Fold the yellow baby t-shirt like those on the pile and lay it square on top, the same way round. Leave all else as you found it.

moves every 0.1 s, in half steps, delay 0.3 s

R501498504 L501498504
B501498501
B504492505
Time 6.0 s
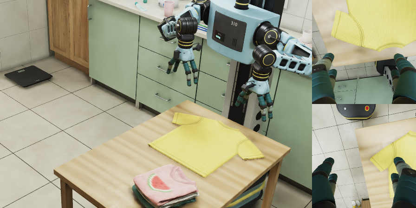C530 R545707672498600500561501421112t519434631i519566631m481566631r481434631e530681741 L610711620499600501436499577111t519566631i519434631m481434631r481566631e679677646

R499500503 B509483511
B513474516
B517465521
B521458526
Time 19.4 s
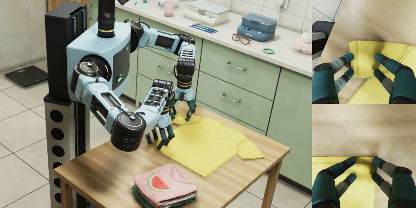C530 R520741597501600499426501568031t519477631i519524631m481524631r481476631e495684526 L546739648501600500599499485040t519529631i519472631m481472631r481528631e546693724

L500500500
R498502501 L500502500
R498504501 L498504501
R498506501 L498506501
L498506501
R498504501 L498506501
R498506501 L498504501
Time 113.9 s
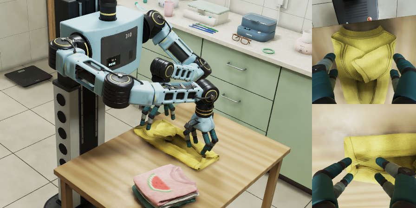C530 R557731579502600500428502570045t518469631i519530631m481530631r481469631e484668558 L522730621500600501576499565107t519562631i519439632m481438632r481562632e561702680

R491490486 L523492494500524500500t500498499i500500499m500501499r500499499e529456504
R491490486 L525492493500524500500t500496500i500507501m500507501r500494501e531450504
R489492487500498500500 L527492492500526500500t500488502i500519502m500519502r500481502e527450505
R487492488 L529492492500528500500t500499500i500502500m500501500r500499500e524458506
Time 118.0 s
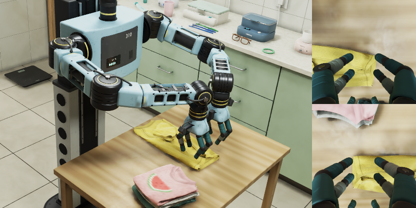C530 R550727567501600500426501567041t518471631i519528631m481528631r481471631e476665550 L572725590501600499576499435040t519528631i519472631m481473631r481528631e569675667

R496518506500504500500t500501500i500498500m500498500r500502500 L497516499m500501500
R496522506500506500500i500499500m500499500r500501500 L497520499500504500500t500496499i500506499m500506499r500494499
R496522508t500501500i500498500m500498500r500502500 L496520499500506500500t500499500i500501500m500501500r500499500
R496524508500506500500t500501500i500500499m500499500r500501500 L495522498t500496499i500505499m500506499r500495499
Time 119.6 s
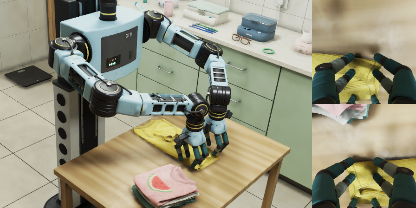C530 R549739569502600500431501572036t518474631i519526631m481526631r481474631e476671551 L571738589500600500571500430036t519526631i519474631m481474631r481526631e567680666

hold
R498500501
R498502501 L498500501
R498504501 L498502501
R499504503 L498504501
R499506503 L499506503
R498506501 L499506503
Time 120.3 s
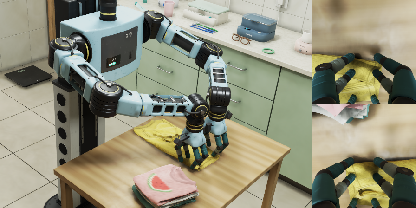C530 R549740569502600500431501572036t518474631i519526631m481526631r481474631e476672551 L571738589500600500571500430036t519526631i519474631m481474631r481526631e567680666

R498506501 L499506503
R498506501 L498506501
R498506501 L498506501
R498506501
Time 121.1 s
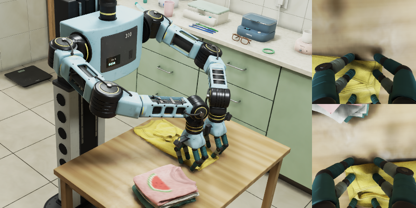C530 R549741569502600500431502572036t518474631i519526631m481526631r481473631e476673551 L571740589500600499571499430036t519526631i519474631m481474631r481526631e567681666

Rt500503500i500498500m500498500r500503500 L499504503t500499500i500501500m500501500r500499500
Rt500506498i500491498m500491498r500509498 L500504500500500500500t500495499i500508498m500507499r500492499
Rt500502501i500499501m500498501r500502501 L500504500t500501500i500501500m500499500r500501500
Rt500504499i500493499m500493499r500507499 Lt500496499i500506499m500506499r500494499
Rt500502501i500499501m500499501r500501501 Lt500497501i500500501m500503501r500497501
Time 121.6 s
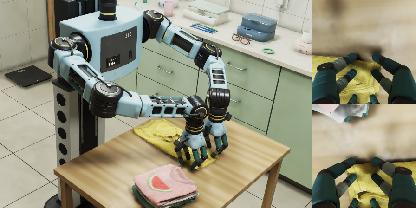C530 R549742569503600500431502572028t518477631i519522630m481523630r481477630e476673551 L571740589500600499571499430029t519523631i519478631m481477631r481523631e567681666

Rt500505499i500492498m500492498r500508498 Lt500494499i500509498m500510498r500491498
Rt500499501i500501501m500501501r500499501 Lt500499501i500499501m500501501r500499501
R498506501t500505499i500492498m500492498r500508498 Lt500494498i500510497m500509497r500491497
Rt500499500i500502501m500502501r500498501 L499504503t500501500i500498501m500498501r500502501
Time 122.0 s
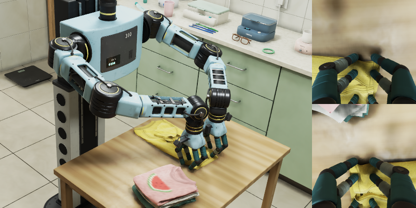C530 R549742569503600500431502572020t518482631i519517630m481519630r481481630e476673551 L571740589500600499571499430020t519519631i519483630m481481630r481519630e567681666

Rt500503499i500496499m500496499r500504499 Lt500497499i500504499m500504499r500497499
Rt500502501i500501502m500499502r500501502 Lt500499501i500498502m500500502r500500502
Rt500505498i500492497m500493498r500507498 Lt500495499i500508497m500507498r500493498
Rt500513494i500479490m500480491r500520491 Lt500487495i500521490m500520491r500480492
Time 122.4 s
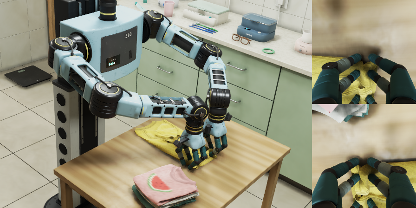C530 R549742569503600500431502572015t518483630i519515630m481516630r481484630e476673551 L571740589500600499571499430014t519517630i519486630m481485630r481516629e567681666

Rt500502500i500496499m500496499r500504499 Lt500499500i500503500m500502500r500498500
Rt500505499i500493497m500492497r500508497 Lt500496499i500506498m500508498r500493498
Rt500496502i500505503m500502502r500498502 L498502501t500503502i500495503m500499502r500502502
Rt500504499i500493498m500491497r500509497 L498504501t500495499i500506498m500508497r500492497
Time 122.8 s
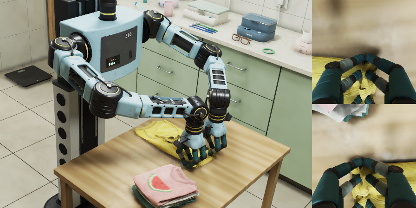C530 R549742569502600500431501572000t518490629i519505627m481510628r481490628e476673551 L571740589500600499571499430000t519510629i519495627m481490629r481510628e567681666

Rt500499501i500502502m500500501r500500501 Lt500501501i500498502m500501501r500500501
R499504498t500506498i500492497m500491497r500509497 Lt500495498i500507497m500509496r500492497
Rt500496502i500506503m500504502r500496502 Lt500503502i500492503m500497502r500502502
Rt500501500i500498500m500497499r500503499 L498506501i500495503m500496502r500504502
R498506501t500499502i500506503m500504502r500495502 Lt500499500i500502500m500503500r500497500
R498506501t500504498i500494497m500494498r500506498 Lt500499500i500498501m500500501r500499501
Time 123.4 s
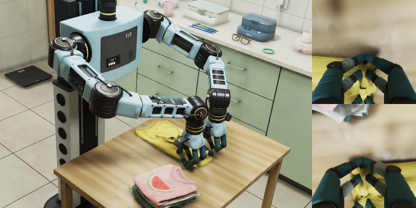C530 R549742569502600500431502572000t518490630i519506629m481511629r481490629e476673551 L571740589500600499571499430001t519510630i519493629m481490630r481511629e567681666

Rt500510495i500485492m500484493r500516493 Lt500496499i500505498m500504499r500496499
Rt500503501i500498501m500499502r500501502 L500504500t500497501i500502501m500502501r500498501
Rt500500502m500505502r500495502 Lt500497501
Rt500501502i500499502m500504502 Lt500496500i500502501m500498501r500503501
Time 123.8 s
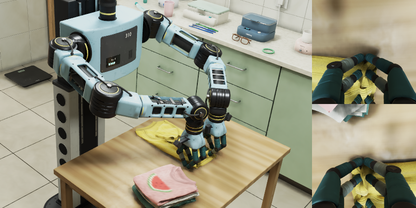C530 R549742569503600500431502572000t518492629i519504629m481510629r481491629e476673551 L571740589500600499571499430000t519509630i519493630m481490630r481511630e567681666

Rt500505500i500496501m500504501 L498506501t500494500i500504501
Rt500506500i500495500 Lt500494500i500506500
R497504499t500507499 Lt500494499
Rt500507497i500490495m500495499r500505499 Lt500489494i500517491m500513495r500487495
Rt500519489i500472483m500477489r500522489 L498504501t500478486i500532478m500529484r500471484
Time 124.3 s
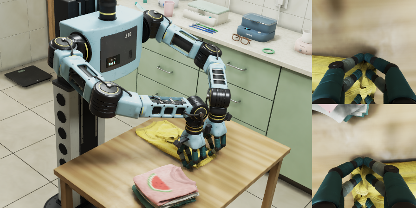C530 R549742569503600500431502572000t518493632i519505632m481511630r481489630e476673551 L571740589500600499571499430000t519506632i519493632m481490630r481511630e567681666

Rt500528480i500460467m500465476r500535476 Lt500470478i500543462m500539470r500460471
Rt500531478i500457461m500462471r500538471 Lt500470478i500543461m500539469r500461470
Rt500529479m500463471r500537471
Lr500461470
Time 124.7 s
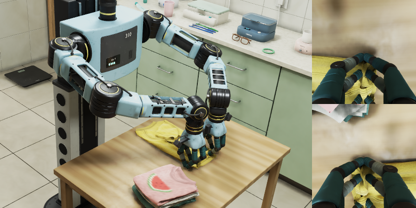C530 R549742569502600500431501572000t518495631i519505632m481508629r481491629e476673551 L571740589500600499571499430000t519504631i519495632m481492630r481509630e567681666

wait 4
R498500501 L500498500
R498496501 L498494501
R498488501 L496488501
R495482504 L495482504
R492476507 L493474509
R489474510 L490470512501500497500
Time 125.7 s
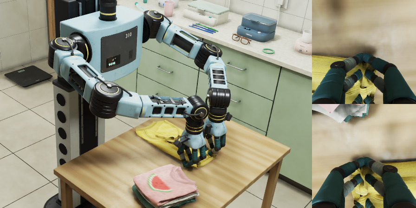C530 R549741569502600500431501572000t518496631i519505632m481508629r481492629e476673551 L571739589500600499571499430000t519503631i519495632m481492630r481509630e567681666

R488470513 L488468513
R487468516499500503500 L486468514
R483468519 L485468516
R480468522 L482470520
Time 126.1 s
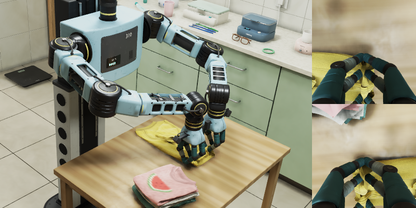C530 R548737570502600500431502572000t518496631i519505632m481508629r481492629e475671550 L570735591501600499571499430000t519503631i519495632m481492630r481509630e568679668

R477470523 L477472523
R472470523 L473474525
R471474526 L472476527
R473480525 L474478527
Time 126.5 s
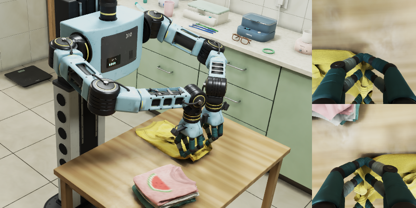C530 R545732573501600499431502572000t518496631i519505632m481508629r481492629e474669549 L567730593502600499571498430000t519503631i519495632m481492630r481509630e570677671

R477484525 L477482523
R482488520 L480486520
R486492514
R492496507 L492496507
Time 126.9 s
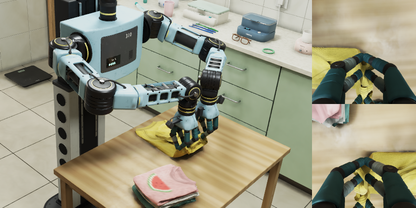C530 R540728578502600499431502572000t518496631i519505632m481508629r481491629e471667547 L562726598502600499571498430000t519503631i519495632m481492630r481509630e571677674

hold
hold
hold
R493496505 L494494507
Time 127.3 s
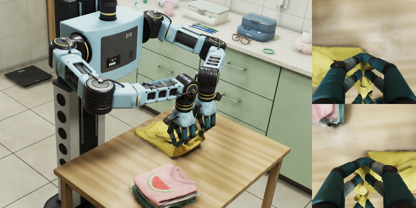C530 R539727579501600499431501572000t518496631i519505632m481508629r481491629e471667547 L561725599501600500571499430000t519503631i519495632m481492630r481509630e572677675

R487492511 L489492510
R482486515 L484488514
R479486518 L481486518
R476484522 L479486523
R475486524502498499500e494490496 L478486527501502502500
R472486527 L472488529
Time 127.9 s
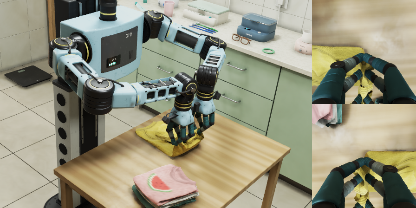C530 R537726581501600499431501572000t518496631i519505632m481508629r481491629e470666546 L560724601501600500571499430000t519503631i519495632m481492630r481509630e572676676

R469488533 L469490533
R464492536 L465494532
R463494539 L465496532
R463498539 L464502535
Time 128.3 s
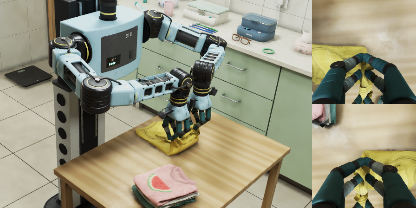C530 R532723585502600500430501572000t518496631i519505632m481508629r481491629e468665545 L555721606501600500571499429000t519503631i519495632m481492630r481509630e573676680

R463504539 L462506537
R461508538 L459510540
R459512539 L459512540
R459516539 L461516538
